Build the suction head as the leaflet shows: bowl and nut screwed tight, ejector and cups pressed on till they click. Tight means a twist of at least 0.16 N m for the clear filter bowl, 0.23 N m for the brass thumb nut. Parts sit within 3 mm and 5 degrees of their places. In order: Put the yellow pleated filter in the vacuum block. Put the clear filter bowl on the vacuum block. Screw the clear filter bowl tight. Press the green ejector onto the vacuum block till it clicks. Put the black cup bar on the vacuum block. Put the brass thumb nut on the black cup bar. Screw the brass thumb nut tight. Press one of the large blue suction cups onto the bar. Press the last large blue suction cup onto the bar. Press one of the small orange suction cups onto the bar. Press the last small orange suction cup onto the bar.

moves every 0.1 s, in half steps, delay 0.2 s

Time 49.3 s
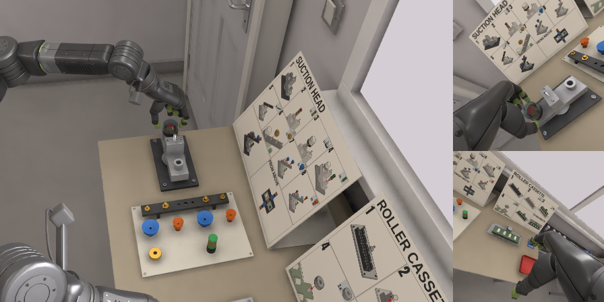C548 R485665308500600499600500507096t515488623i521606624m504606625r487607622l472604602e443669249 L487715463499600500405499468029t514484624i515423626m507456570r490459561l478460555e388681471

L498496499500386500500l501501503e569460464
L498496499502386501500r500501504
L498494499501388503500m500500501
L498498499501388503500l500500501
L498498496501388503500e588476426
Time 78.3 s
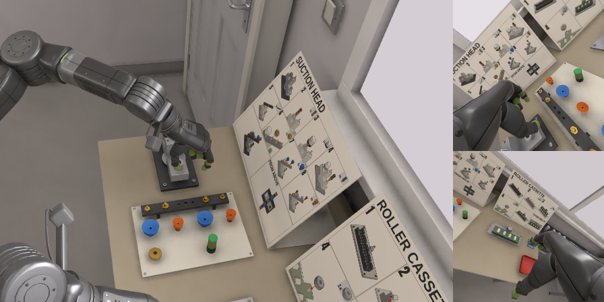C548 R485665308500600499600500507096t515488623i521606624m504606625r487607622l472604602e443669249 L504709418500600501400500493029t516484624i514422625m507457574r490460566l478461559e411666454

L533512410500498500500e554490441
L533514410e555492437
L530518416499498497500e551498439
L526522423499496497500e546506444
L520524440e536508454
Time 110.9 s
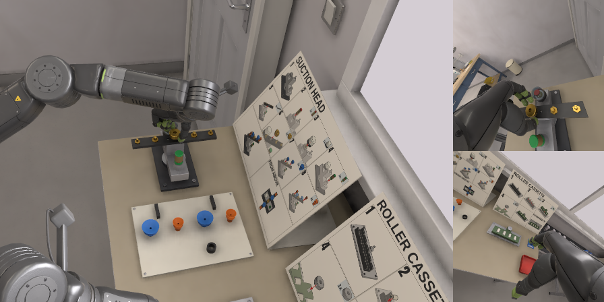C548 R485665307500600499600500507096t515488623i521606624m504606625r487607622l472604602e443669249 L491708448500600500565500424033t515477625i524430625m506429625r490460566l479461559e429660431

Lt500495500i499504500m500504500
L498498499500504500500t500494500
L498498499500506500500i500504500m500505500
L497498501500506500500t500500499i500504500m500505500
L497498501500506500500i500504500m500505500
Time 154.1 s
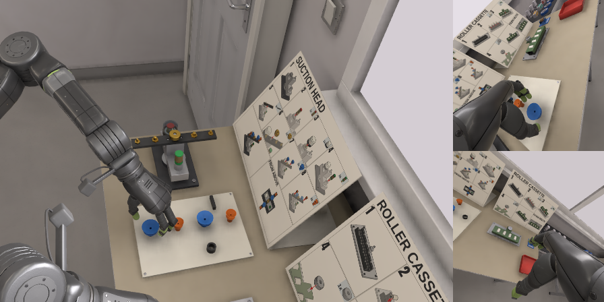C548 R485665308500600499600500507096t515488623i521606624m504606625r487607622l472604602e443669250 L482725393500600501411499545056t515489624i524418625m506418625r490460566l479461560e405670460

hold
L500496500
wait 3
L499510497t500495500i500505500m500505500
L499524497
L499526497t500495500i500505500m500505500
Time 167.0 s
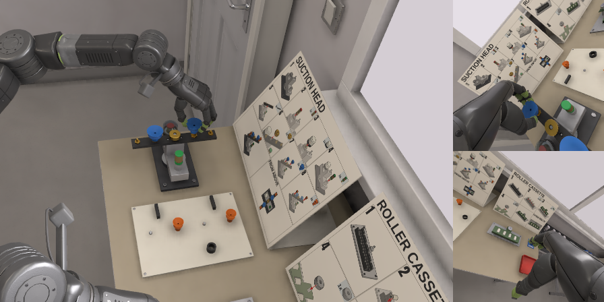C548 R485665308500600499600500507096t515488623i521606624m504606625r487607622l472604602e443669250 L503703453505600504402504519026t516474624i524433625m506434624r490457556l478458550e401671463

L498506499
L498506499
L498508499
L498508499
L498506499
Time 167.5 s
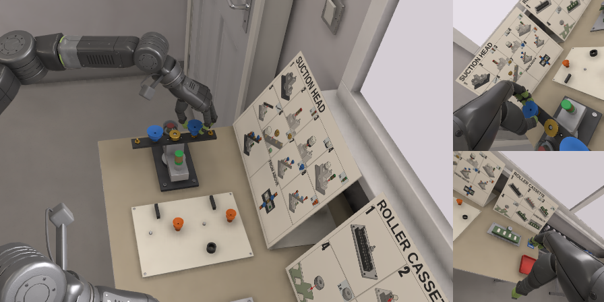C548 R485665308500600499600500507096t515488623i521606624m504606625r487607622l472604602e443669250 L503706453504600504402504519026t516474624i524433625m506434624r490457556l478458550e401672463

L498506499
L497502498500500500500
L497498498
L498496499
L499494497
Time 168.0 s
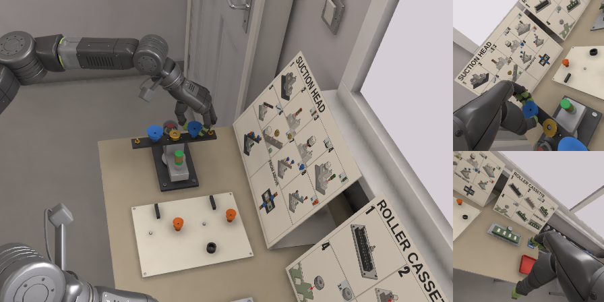C548 R485665308500600499600500507096t515488623i521606624m504606625r487607622l472604602e443669250 L503706453505600504402504519025t516474624i524433625m506434624r490457556l478458550e401672464

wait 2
Lt500493498i499504499m500502499
L498496496t499500500i500501500m500501500
Lt500501500i500499500m500499500
Lt500501500i500498500m500498500
Lt500502500i500497500m500497500
L499494497t500502500i500497500m500497500
L499482497t500508500i500491500m500490500r500501504l501502503
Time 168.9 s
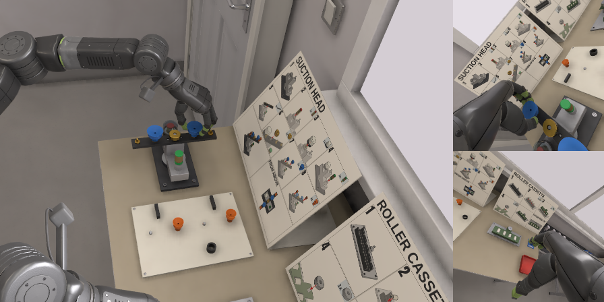C548 R485665308500600499600500507096t515488623i521606624m504606625r487607622l472604602e443669250 L503706453505600504402504519029t515476624i524431625m506432624r490457556l478458550e401672463

L501470494500498500500t500510500i500490500m500488500r500501503l500501503
L514462476500492500500t500510500m500489500r500502507l501502506
L523466460500486500500t500505500i500496500m500496501r500501504l500501503
L516480468500490500500l501502503e519476479
L504494489500496500500r500500502l501501503e508488491
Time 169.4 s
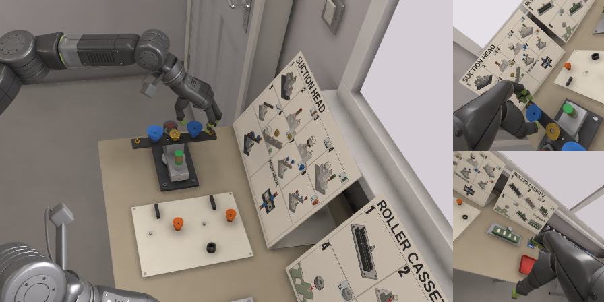C548 R485665308500600499600500507096t515488623i521606624m504606625r487607622l472604602e443669250 L505700450505600503401504515053t515487624i524420625m506419625r490459561l478460555e405668460

L498496499r500501503
Lt500499500r500500502
Lr500500502l500500501
hold
L499498495
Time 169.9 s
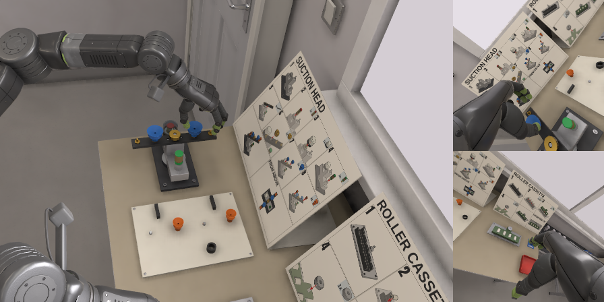C548 R485665308500600499600500507096t515488623i521606624m504606625r487607622l472604602e443669250 L507699447504600503401504512053t515487624i524420625m506419626r490460565l479461559e405667459

hold
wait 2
Lt500501500i500498500m500501499
Lt500506501i498492501m499511495
Lt500515501i495483501m499527481
Lt500521499i494479499m499533463
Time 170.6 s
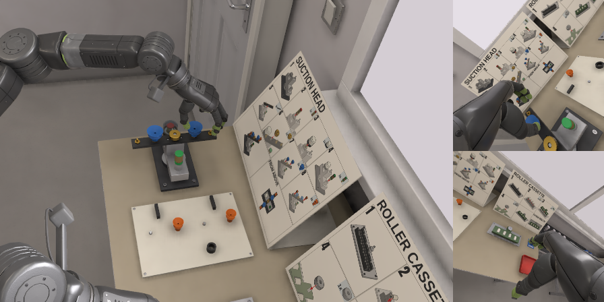C548 R485665308500600499600500507096t515488623i521606624m504606625r487607622l472604602e443669250 L507699447504600503401504512054t515489624i524417626m506422624r490460566l479461559e405667459

Lt500519498i494484497m500525459
Li497492498m501511473
Li497497499m501503486
hold
Lm500500496
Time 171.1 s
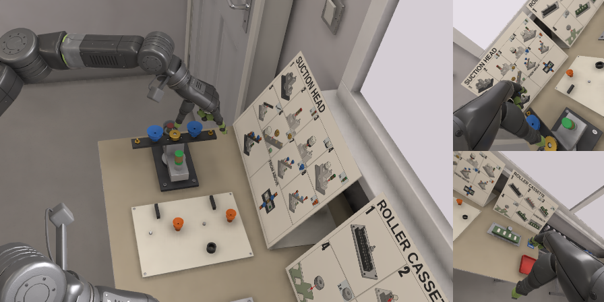C548 R485665308500600499600500507096t515488623i521606624m504606625r487607622l472604602e443669250 L507699447504600503401504512071t515512623i516395624m506457578r490460566l479461559e405667459

L501498491500496500500t500490501i500505501
L507502479499490502500t500484502i500511502
L515508462499486502500t500485501i500513501
L523518444499484502500t500488500i500513500
L531524435499482502500t500489500i500511500
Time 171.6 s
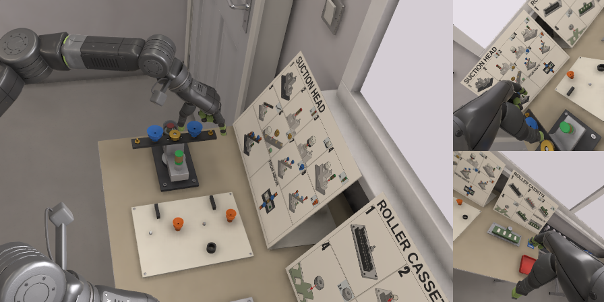C548 R485665308500600499600500507096t515488623i521606624m504606625r487607622l472604602e443669250 L509700443503600503400503506053t515499625i515405626m506457574r490460566l479461559e407666457

L534526432499482502500t500487500i500512500
L533530431500484500500t500489500i500512500e545488457
L531534435500484500500t500496500i500504500m500500499e542488455
L530532436500484500500t500502500i500501500m500499500e543494453
L533536434497484501500t500498500i500503500e549500447
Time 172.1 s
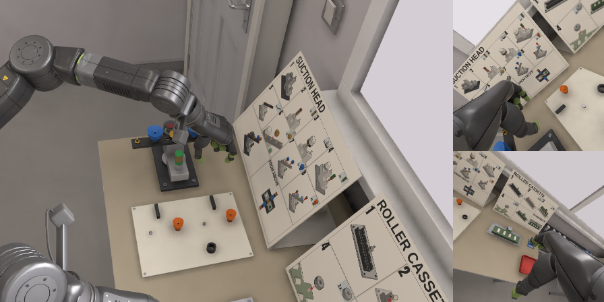C548 R486665308500600499600500507096t515488623i521606624m504606625r487607622l472604602e443669250 L518708425501600502401502490028t515483625i515422625m506457574r490460566l479461559e418663447

L532536436497484501500i500506499m500500499
L531538437499484502500t500499500i500502500m500501500
L525538448500482500500t500498500i500502500
L516538463498482499500t500492499i500507500m500500499r500500499l500499499
L507532479498488499500t500497500i500502500m500499500r501500500l500499500
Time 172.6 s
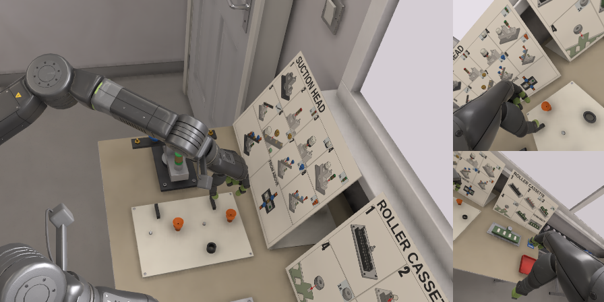C548 R486665308500600499600500507096t515488623i521606624m504606625r487607622l472604602e443669250 L526719409500600501403500474026t515482625i515425625m506457574r490460566l479461559e430664433

L502522492t500501500i500498500r500500501
L498510499500498500500m500500501r500500501
hold
hold
L498498499
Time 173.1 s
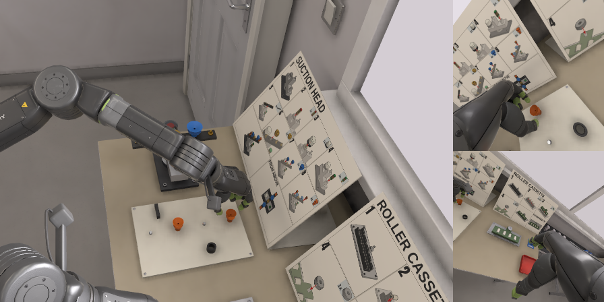C548 R485665308500600499600500507096t515488623i521606624m504606625r487607622l472604602e443669250 L528725406499600500405500468025t515481624i515425625m506457574r490460566l478460559e432666430

hold
hold
hold
L496496502
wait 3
L503514502t500494500i500504500
L505526503
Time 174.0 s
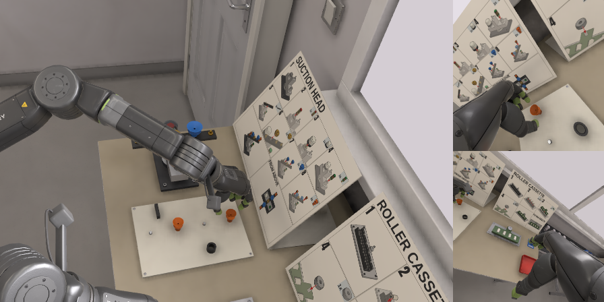C548 R485665308500600499600500507096t515488623i521606624m504606625r487607622l472604602e443669250 L527725406499600500405500468025t515481624i515425625m506457574r490460566l478460559e432666431

L503528502t500494500i500504500
L500516500t500495500i500504500
L497508498t500496500i500504500
Lt500496500i500504500
Lt500496500i500504500
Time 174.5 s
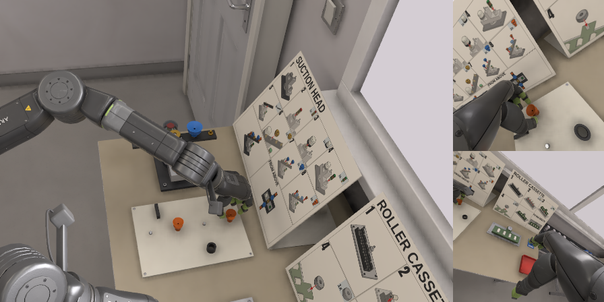C548 R486665308500600499600500507096t515488623i521606624m504606625r487607622l472604602e443669250 L529731406499600500405500468015t515474625i516430625m506457574r490460566l478460559e433669431

Lt500496500i500505500
Lt500496500
Lt499500500i500505500
Lt500498499i500501499
Lt500492498i500507498m500500499r500500499
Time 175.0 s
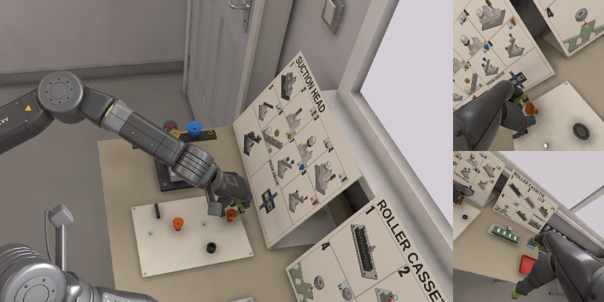C548 R485665308500600499600500507096t515488623i521606624m504606625r487607622l472604602e443669250 L528731406499600500405500468008t515470625i516435626m506457574r490460566l478460559e433669431

L498488499t501485495i501511496m500500497r500500497l501500498
L496476502500498500500t502483495i502515496
L489464519500486500500m500500497r500500497l501500497
L483460538501474498500i502514496m500500497r500500497e490488510
L481454558501468498500m500500497r500500497l500500498e487494518
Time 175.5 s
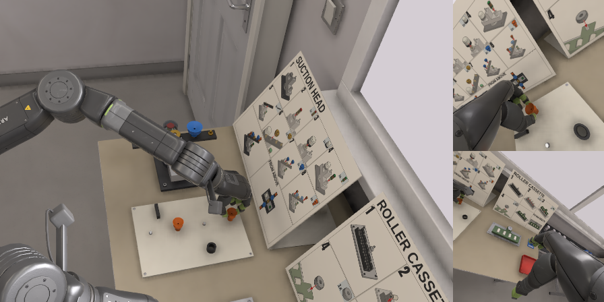C548 R485665308500600499600500507096t515488623i521606624m504606625r487607622l472604602e443669250 L528727408499600500407499464005t515467624i516438625m506457571r490460563l479460557e433667431

L481454570501468498500m500500497r500500497l500500498
L481454574501466498500m500500497r500500497l500499498
L480452571501466498500
L475456571502468501500t501486495m500500497r500499497l500499498
L473458572502468501500
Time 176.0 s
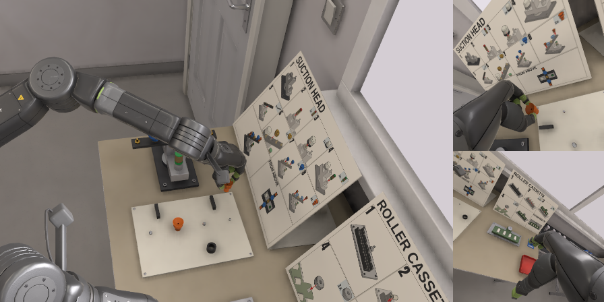C548 R485665308500600499600500507096t515488623i521606624m504606625r487607622l472604602e443669250 L524716424501600501420501440005t515467624i515438625m506456567r490460559l479460554e428664436

L473460575503466499500
L474462573503466499500m500499498r500499499l500499498
L477462572503466499500
L480464567503468499500
L482474556503468499500t501486496r499499499
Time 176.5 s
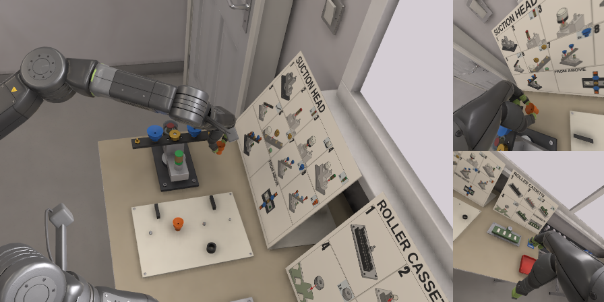C548 R485665308500600499600500507096t515488623i521606624m504606625r487607622l472604602e443669250 L517706444501600502443502418005t515467624i515438625m506456564r490459557l478459551e424662439

L482486543502468501500
L489500524502480501500
L494510506
hold
hold
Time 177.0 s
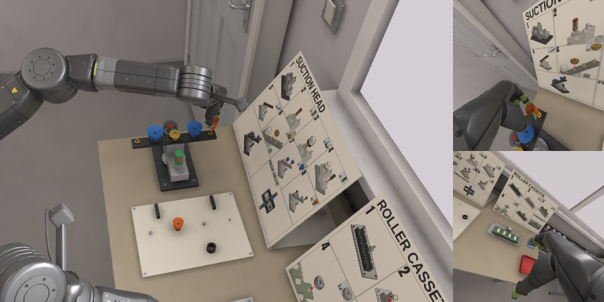C548 R485665308500600499600500507096t515488623i521606624m504606625r487607622l472604602e443669250 L514703456500600504464504407005t515467624i515438625m506455563r490458556l478458551e425662438

hold
hold
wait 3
L493500496
L490500494
L491502495
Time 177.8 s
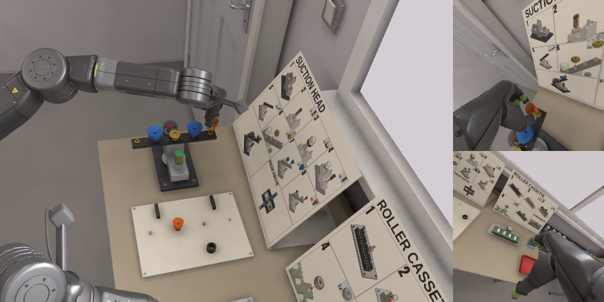C548 R485665308500600499600500507096t515488623i521606624m504606625r487607622l472604602e443669250 L513704455500600504463504407005t515467624i515438625m506455563r490458556l478458551e425662439

L497504498
L500506500
L500506500
L498506499
L497504498
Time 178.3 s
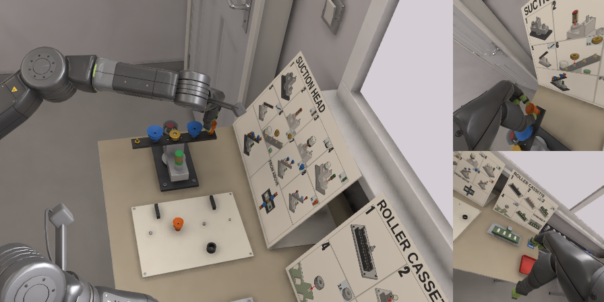C548 R485665308500600499600500507096t515488623i521606624m504606625r487607622l472604602e443669250 L513705455500600504464504407005t515467624i515438625m506455563r490458556l478458551e424663440

L497504498
L499506497
L499504497
L499498497
L499494497
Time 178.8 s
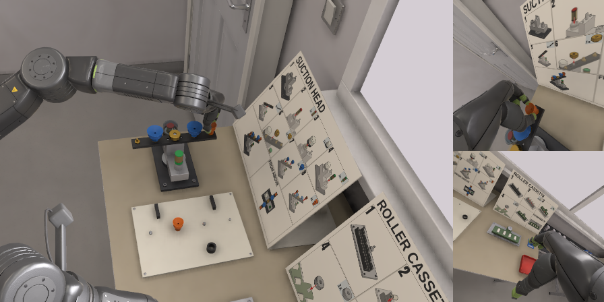C548 R485665308500600499600500507096t515488623i521606624m504606625r487607622l472604602e443669250 L513706455500600504464504407005t515467624i515438625m506455563r490458556l478458551e424663440

hold
L499492497
L499492497500500500500
hold
hold
L499494497t501492498i501508498
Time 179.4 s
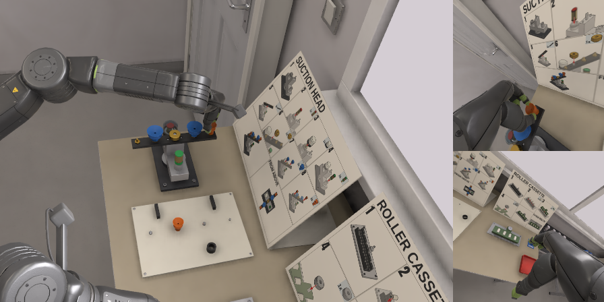C548 R485665308500600499600500507096t515488623i521606624m504606625r487607622l472604602e443669250 L513706455499600504464503407006t514467624i515438625m506455563r490458556l478458551e425663439

Lt500499500i500501500
L498496499t500501500i500499500
Lt500501500i500499500
Lt500502500i500498500
L498494496t500502500i500498500
L498482496t501509500i500492500m500501503r500502502l500501501
L495468493t501511500i500490500m500500504r500502506l501502505
L489462475i500490500m500502507r500501505l500502504
L484468452500498500500i500496500m500501507l501501506
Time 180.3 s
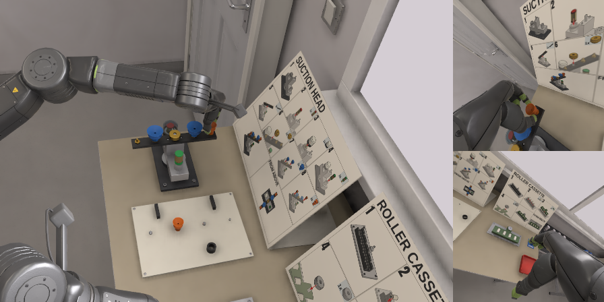C548 R486665308500600499600500507096t515488623i521606624m504606625r487607622l472604602e443669250 L513702454500600504464503407019t515477624i515429626m506456565r490460558l478459552e425662439

L480488426m500500506r500500502e499480486
L478508409497498501500m500499504r500500502l501501504e500482484
L476522401r500500502l500500502e504490484
L474530400497498501500r500500502e510496483
L473536402r500500502l500500501e516498477
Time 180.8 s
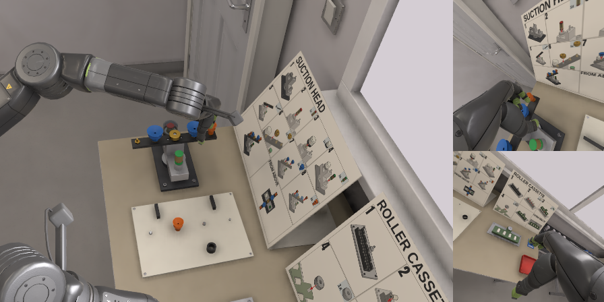C548 R485665308500600499600500507096t515488623i521606624m504606625r487607622l472604602e443669250 L509701438500600503465503406026t515481624i515425626m506456573r490460563l479461558e424657436

L474538404497498501500r500500502e516502477
L475542412e518506476
L473548415497498501500r500500501e522508473
L475548423e523510472
L479544428497498501500e524512470
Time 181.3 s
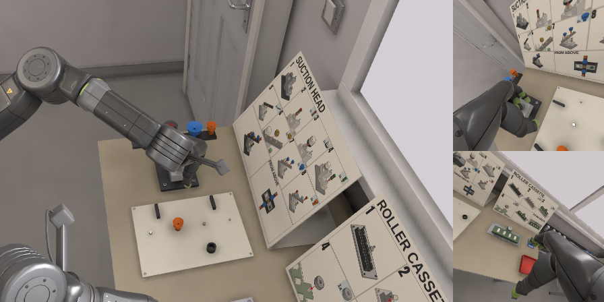C548 R485665308500600499600500507096t515488623i521606624m504606625r487607622l472604602e443669250 L501713410500600501467501406026t515481624i515425626m506456574r490460566l478461560e428657430

L482542443e520514477
L485536462e516514484
L490524481498500499500e508510493
L496514495
L497506501
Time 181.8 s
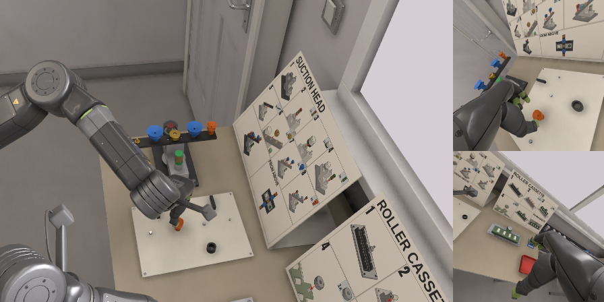C548 R485665307500600499600500507096t515488623i521606624m504606625r487607622l472604602e443669250 L497724396500600500468500405026t515481624i515425626m506456574r490460566l478461560e432660425

hold
hold
hold
L497512505t500495500i500506500
L496526507
L497526505t500495500i500506500
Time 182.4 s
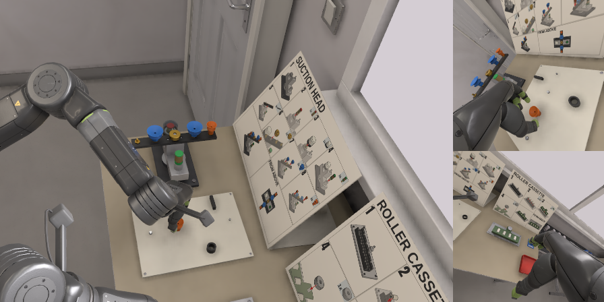C548 R485665307500600499600500507096t515488623i521606624m504606625r487607622l472604602e443669250 L497725397500600500468500405026t515481624i515425626m506456574r490460566l478461560e432661426

L499518502t500496500i500506500
Lt500496500i500506500
Lt500496500i500506500
Lt500496500i500506500
Lt500495500i501506500
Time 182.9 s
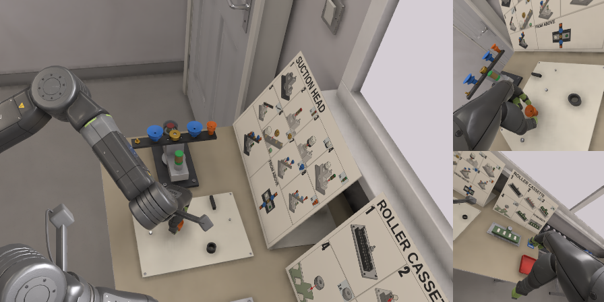C548 R485665308500600499600500507096t515488623i521606624m504606625r487607622l472604602e443669250 L497731397500600500468500405013t515474624i515435626m506456574r490460566l478461560e433663426

Lt500495500i501506500
Lt500497499i500505498
Lt501491497i501510496m500500498r500500498l501500498
Lt501485495i502515494m500500497r500500497
L497488501t502483495i503515495l501500497
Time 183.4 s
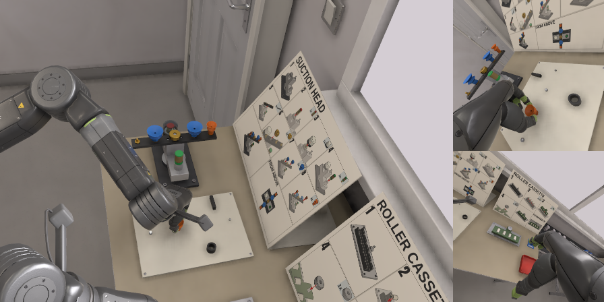C548 R485665308500600499600500507096t515488623i521606624m504606625r487607622l472604602e443669250 L497730397500600500468500405009t515472625i515440626m506456574r490460566l478461560e433663426

L495476504m500500497r500500497
L486464517m500500497r500500497l501500497
L472456532m500500497
L463446553502498501500m500500497r500500497l500500498e458470541
L458440566m500500497l500500498
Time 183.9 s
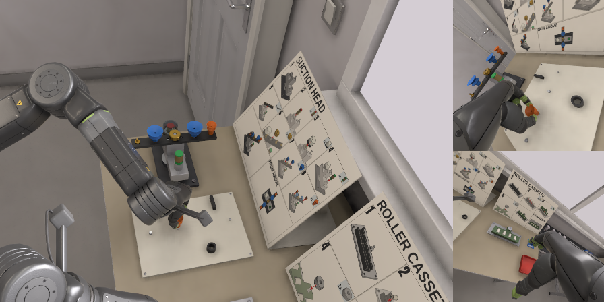C548 R486665307500600499600500507096t515488623i521606624m504606625r487607622l472604602e443669250 L495725400500600500468500405007t515470624i517441625m507456569r490460561l479461556e429660430

L454438568
L452440567502500501500m500500497r500499498l500499498
L454442568
L453446570e438488548
L450448571503498499500i501514495m500499498r500499499l500499499
